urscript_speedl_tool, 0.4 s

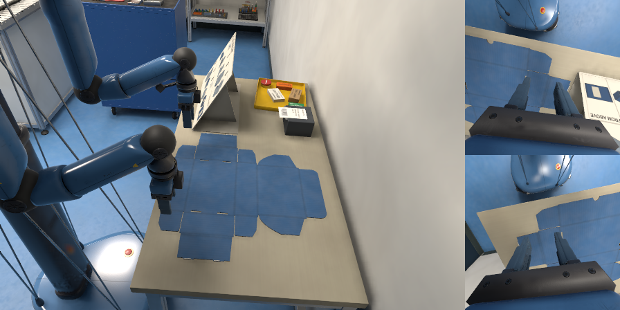R -135 664 545, 0 100 8, 4 -8 100, 48. L -118 663 919, 3 100 -7, 4 7 100, 48. Base. Camera 1677, 4 67 75, 100 -6 0

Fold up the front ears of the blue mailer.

speedl(in_tool([0.000, 0.000, 0.000, 0.00, 0.00, 0.00]), a=5) # right
rq_move(125) # right
speedl(in_tool([0.000, 0.000, 0.000, 0.00, 0.00, 0.00]), a=5) # left
rq_move(125) # left
set_base([-0.002, 0.002, 0.001])
